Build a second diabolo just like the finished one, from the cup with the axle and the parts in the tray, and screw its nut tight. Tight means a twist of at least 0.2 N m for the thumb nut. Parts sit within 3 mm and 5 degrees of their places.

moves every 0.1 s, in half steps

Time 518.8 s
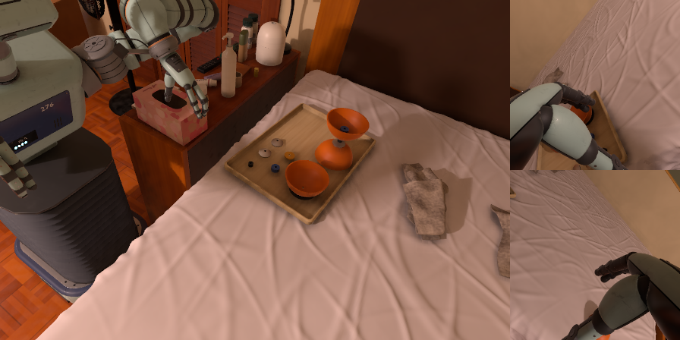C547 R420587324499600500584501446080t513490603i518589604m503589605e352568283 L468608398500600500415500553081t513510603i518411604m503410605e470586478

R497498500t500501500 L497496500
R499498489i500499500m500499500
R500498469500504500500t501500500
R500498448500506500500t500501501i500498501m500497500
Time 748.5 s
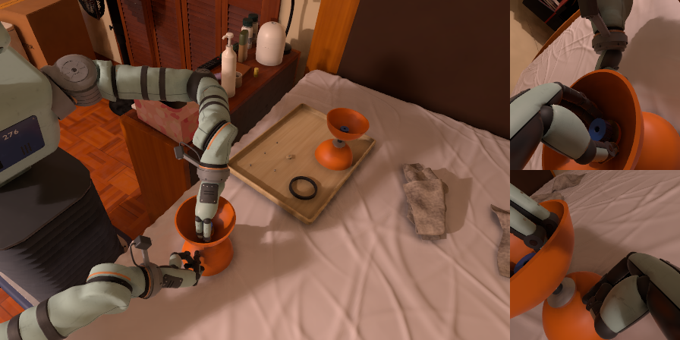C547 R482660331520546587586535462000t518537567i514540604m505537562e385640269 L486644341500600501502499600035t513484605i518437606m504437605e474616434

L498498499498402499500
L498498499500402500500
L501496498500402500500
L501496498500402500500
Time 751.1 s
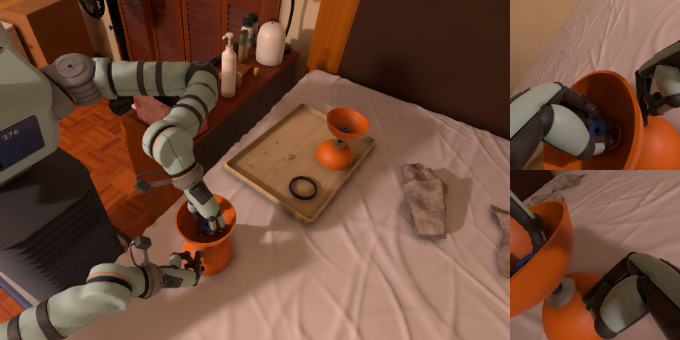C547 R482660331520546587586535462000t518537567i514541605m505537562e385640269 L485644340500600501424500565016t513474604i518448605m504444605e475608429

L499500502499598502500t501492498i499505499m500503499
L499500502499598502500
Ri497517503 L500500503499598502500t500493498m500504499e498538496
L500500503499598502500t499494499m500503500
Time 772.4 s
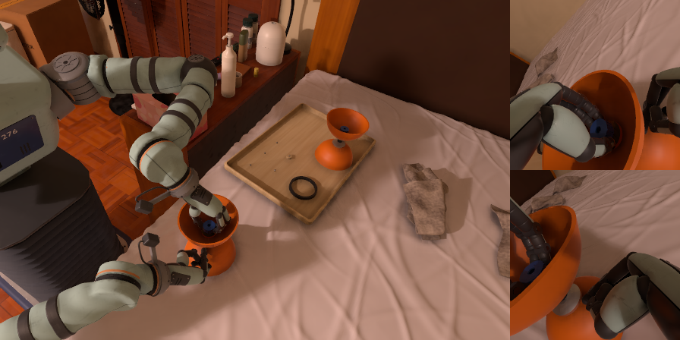C547 R485659332520545587586534462000t518537567i515540604m505537562e388639271 L487644340501600500403500522020t513477604i517445605m503445604e475600419

L503500500500538500500
L504500501499560502500
L503500503500576503500t500489498
L502500501500584500500
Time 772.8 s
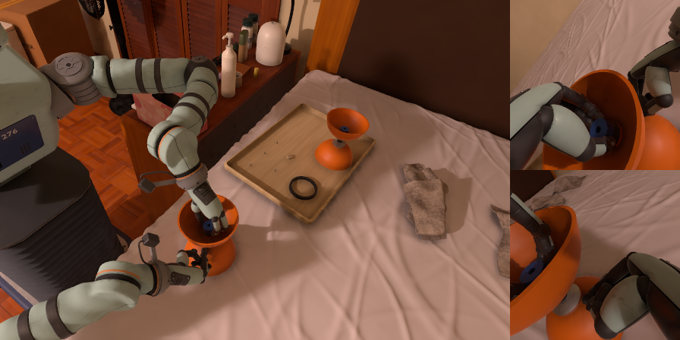C547 R485659332520545587586534462000t518537567i515540604m505537562e388639271 L487644340500600501419499559020t514477604i518445604m503445604e475605428

Ri495525503 L502500501498586499500t499490498
L502500501499584502500
L503500500499584502500
L503500500499584502500
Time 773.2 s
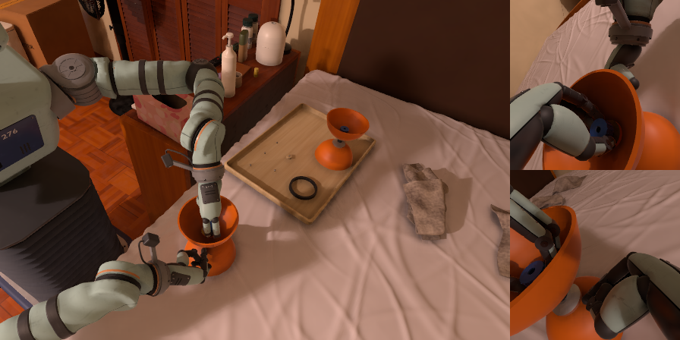C547 R485659332520545587586534462000t518537567i515539604m505537562e388639271 L487644341500600501479499598020t514477604i518444605m503445605e474610434

L502500501499584502500
L502500501499586502500
L503500500499586502500
L503500500500584500500
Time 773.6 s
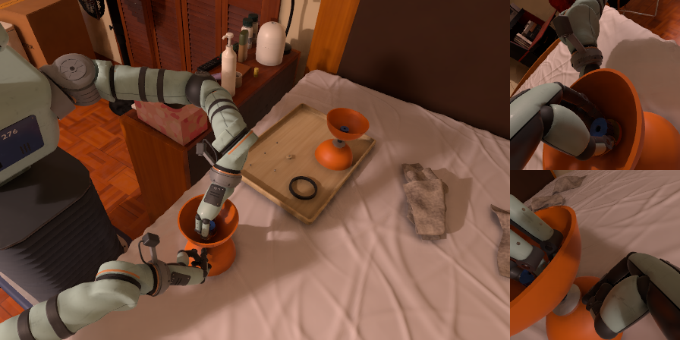C547 R485659332520545587586534462000t518537567i515539604m505537562e388638271 L488644341500600500542500591019t514476604i518444605m503445605e475615428

L500500500500582500500
L500500500500568500500
L500500500500548500500
L500500500500526500500
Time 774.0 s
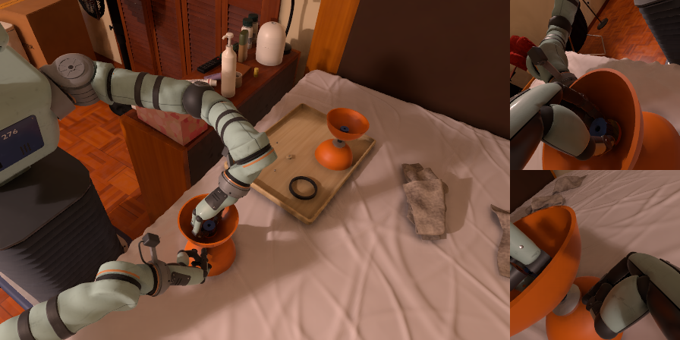C547 R486659332520545587586534462000t518537567i515539604m505537562e388638271 L488644341500600500577500563019t514476604i518444605m503445605e475616416

Lt498492498i500506499m500503499
hold
hold
Ri496525503 Lt499496499i500502499m500501499
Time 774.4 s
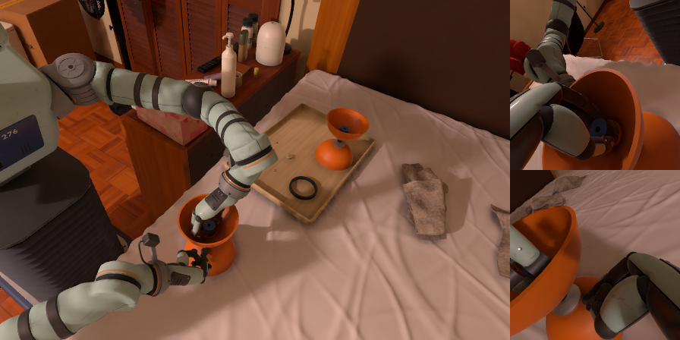C547 R485659332520545587586534462000t518537567i515539604m505537562e388638271 L488644341500600500578500562020t513477604i518444605m503445604e475615415

L500498500t501500500i500499500m500499500
Lt501501500
Lt500501500i500498500m500498500
Lt500502500i500497500m500497500
Lt500502500i500496500m500496500
Lt499506499i500496500m500495500
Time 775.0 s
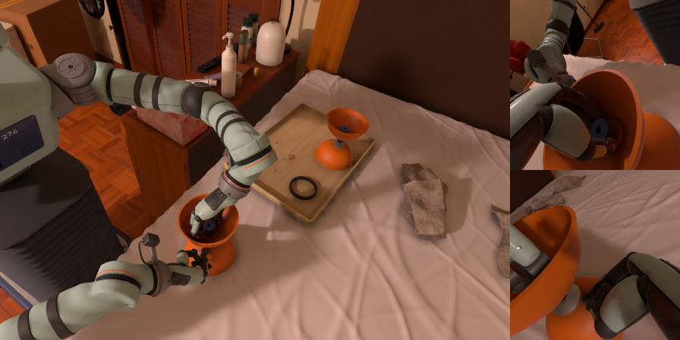C547 R485659332520545587586534462000t518537567i515539604m505537562e388638271 L488644341500600500578500562026t514480605i518441605m503442605e475615415

Lt499505500m500496501
Li499498500
hold
L502500501500490500500
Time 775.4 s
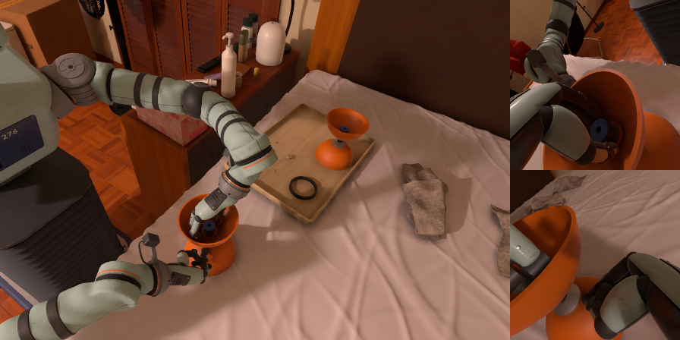C547 R485659332520545587586534462000t518537567i515539604m505537562e388638271 L488644341500600500578500563034t513485604i517438605m503438605e475615415

L502500501500470500500
L502500501500444500500
L500500503500420500500
L502500501499406502500
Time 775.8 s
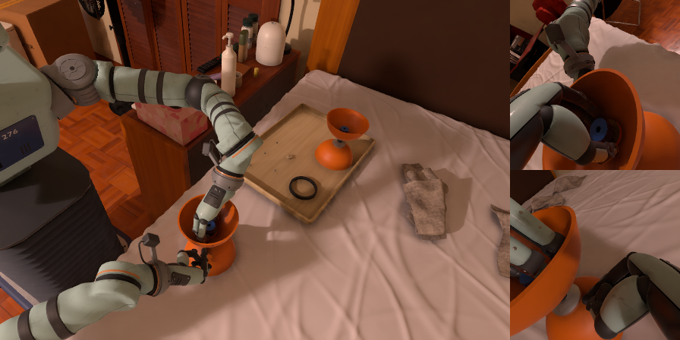C547 R485659332520545587586534462000t518537567i515539604m505537562e388638271 L488644341501600501539499592034t513485605i517438605m503438606e475616425

L502500501497402500500
Ri496525503 L502500501498402499500
Ri496525503 L500498500500402500500
Ri496525503 L500498500499402502500
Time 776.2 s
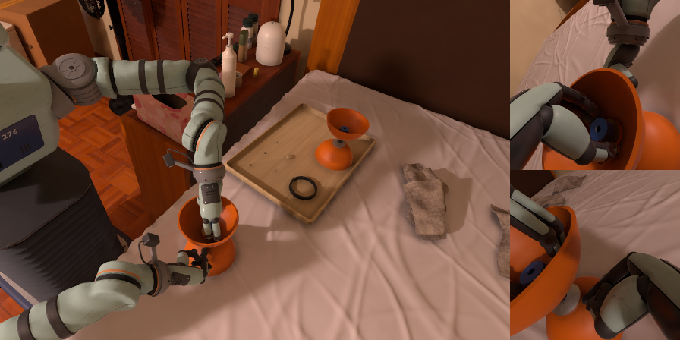C547 R485659332520545587586534462000t518537567i515539604m505537562e388638271 L487644341500600501465499593034t513485605i517438605m503438606e474610435

Ri496525503 L501498498498402499500
Ri496525503 L501500498498402499500
Ri496525503 L501498498500402500500
Ri496525503 L502498501501414498500
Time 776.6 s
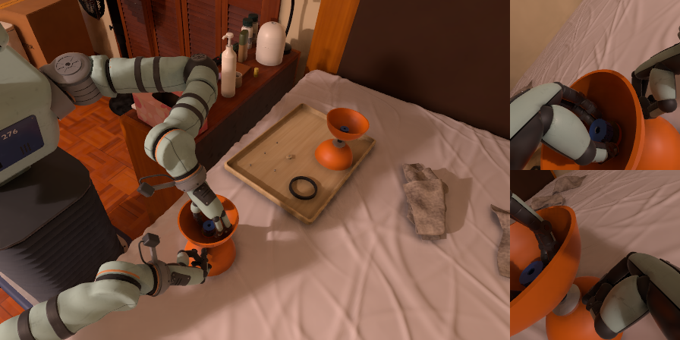C547 R486659332520545587586534462000t518537567i515539604m505537562e388638271 L487644340499600500415499552034t513485605i517438605m503438606e475603427

Ri496525503 L502498501501434498500
Ri496525503 L502498501501458498500
Ri496525503 L502498501501480498500
Ri496525503
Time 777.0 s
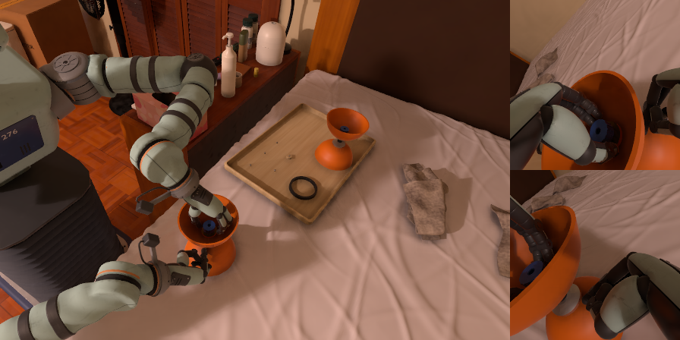C547 R486659332520545587586534462000t518537567i515539604m505537562e388638271 L487644340501600500402501520034t513485605i517438605m503438606e474599419

Ri496525503
Ri496525503
Ri496525503 Lt500494500i500504501m501506500
Ri496525503
Lt500494500i500504500m500506500
Lt500495500i500506500m500504500
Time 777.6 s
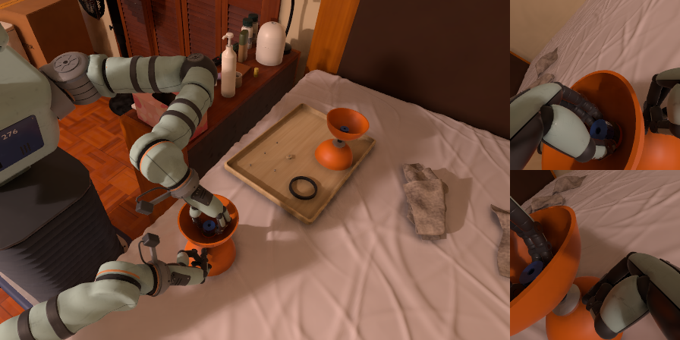C547 R485659332520545587586534462000t518537567i515539604m505537562e388638271 L487644340501600500402500520025t513480605i517441606m504443606e474599419

Lt500497499i500503499m500501499
Lt500493498i500505499m500501499
Lt501490497i500506498m500502499
Lm500502499
Ri496524503 Lt501489497i500506498m500503499
Ri496524503 Lt501490498
Ri496524503
Ri496524503 Li500505499
Ri496524503
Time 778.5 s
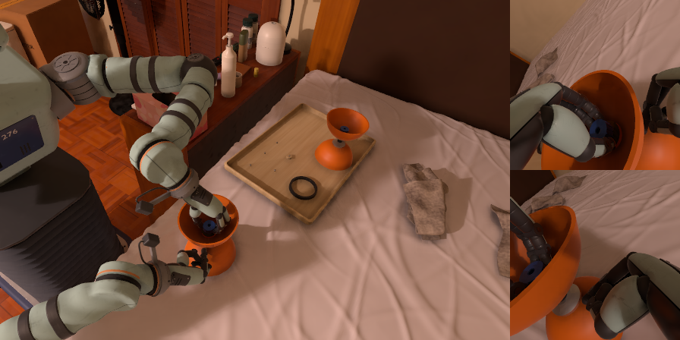C547 R486659332520545587586534462000t518537567i515539604m505537562e388638271 L487644340500600500402500520020t513478604i518446605m503446604e474599419

Ri496524503 L502500501500510500500
Ri496524503 L502500501500528500500
Ri496524503 L502500501499548502500
Ri496524503 L500500503500568503500
